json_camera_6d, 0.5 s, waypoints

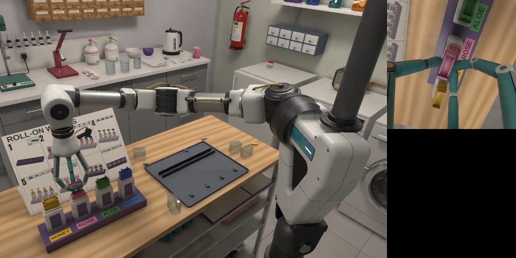R -389 189 917, -6 86 50, 44 48 -76, 13, tips 0 -23 199, 8 4 197, -3 6 199. Base. Camera 811, 6 -87 -49
{"arm": {"position": [-0.389, 0.189, 0.917], "rotation": [0.898, -0.175, 0.404, 0.436, 0.477, -0.763], "gripper": 0.013, "thumb": [0.000, -0.023, 0.199], "index": [0.008, 0.004, 0.197], "middle": [-0.003, 0.006, 0.199]}, "base": [0.000, 0.000, 0.000]}

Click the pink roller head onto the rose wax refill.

{"arm": {"position": [-0.387, 0.190, 0.918], "rotation": [0.898, -0.172, 0.406, 0.436, 0.478, -0.763], "gripper": 0.000, "thumb": [0.000, -0.010, 0.196], "index": [0.006, -0.001, 0.195], "middle": [-0.001, -0.005, 0.196]}, "base": [0.000, 0.000, 0.000]}
